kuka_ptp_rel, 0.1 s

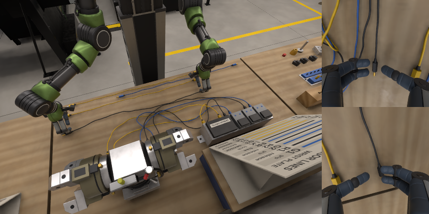R joints 52 2 82 -21 -100 -52, 296 -524 25, 22 0 -98, 98 -1 22, 22, tips 0 -20 129, 12 19 131, -12 19 131. L joints -6 -19 101 2 -110 4, 308 196 25, 22 -1 -98, -98 4 -22, 22, tips 0 20 129, 12 -19 130, -12 -19 131. Torso joints 818. Base. Camera 757 -206 691, -52 18 -84, 35 94 -1

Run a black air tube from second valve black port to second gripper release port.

R: PTP_REL {A1 -0.50, A2 0.69, A3 -1.65, A4 -0.46, A5 1.60, A6 -1.44}
R: GRIP(22.0)
L: PTP_REL {A1 0.40, A2 0.31, A3 -1.16, A4 0.09, A5 0.86, A6 0.13}
L: GRIP(22.1)
